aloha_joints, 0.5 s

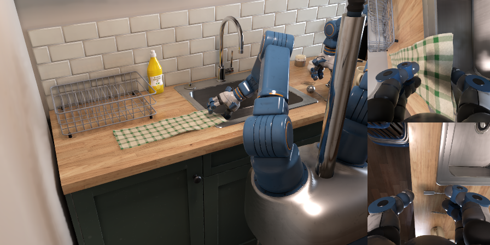R joints 54 16 36 104 -33 55 -4, 418 -401 1047, 9 0 -100, 100 0 9, 50, tips 0 -37 116, 15 36 117, -15 36 117. L joints -47 70 -30 85 -51 56 148, 555 59 938, 37 69 -62, 0 -67 -74, 46, tips 0 43 116, 15 -25 117, -15 -25 118. Torso joints 193. Camera -603 672 1604, 81 -33 -48, -39 -92 -5
[-0.825, 1.221, -0.521, 1.488, -0.890, 0.982, 2.583, 0.40, 0.000, 0.043, 0.116, 0.015, -0.025, 0.117, -0.015, -0.025, 0.118, 0.951, 0.285, 0.636, 1.807, -0.573, 0.965, -0.065, 0.44, 0.000, -0.037, 0.116, 0.015, 0.036, 0.117, -0.015, 0.036, 0.117, 0.193]

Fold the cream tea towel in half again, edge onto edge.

[-0.829, 1.231, -0.515, 1.477, -0.883, 0.991, 2.584, 0.32, 0.000, 0.043, 0.116, 0.015, -0.016, 0.118, -0.015, -0.015, 0.118, 0.951, 0.285, 0.636, 1.807, -0.573, 0.965, -0.065, 0.44, 0.000, -0.037, 0.116, 0.015, 0.036, 0.117, -0.015, 0.035, 0.117, 0.193]
